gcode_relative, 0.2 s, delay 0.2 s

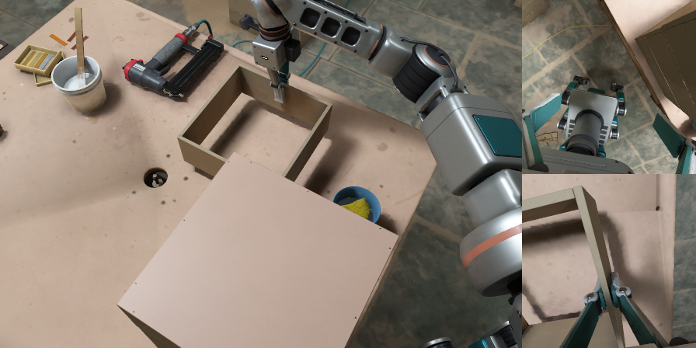R 389 -802 102, -10 10 -99, -70 -71 0, 8. L 427 -54 258, -7 0 -100, 1 -100 0, 144. Camera 613 -97 945, -12 -51 -85, -97 24 0

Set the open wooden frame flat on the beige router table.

T1 G91 G1 X-18.2 Y-6.2 Z-2.1 A0.0 B0.0 C0.0 S0.0
